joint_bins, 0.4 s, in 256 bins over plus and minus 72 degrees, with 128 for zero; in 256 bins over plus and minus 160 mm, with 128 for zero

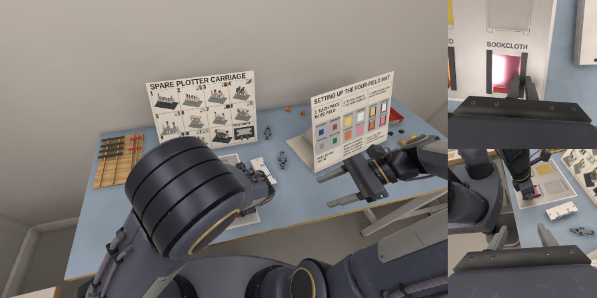R joints 14 7 -30 110 22 85 40, 294 -306 170, -1 73 -68, 100 0 -1, 65. L joints -72 53 -24 110 -13 33 73, 336 -79 19, 25 10 -96, 16 -98 -6, 12. Torso joints 515. Base. Head -3 50. Camera 49 -6 665, 64 -3 -77, -5 -100 0

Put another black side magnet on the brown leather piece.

128 128 128 128 128 128 128 150 128 128 128 128 128 128 128 63 128 128 128 128 128 128
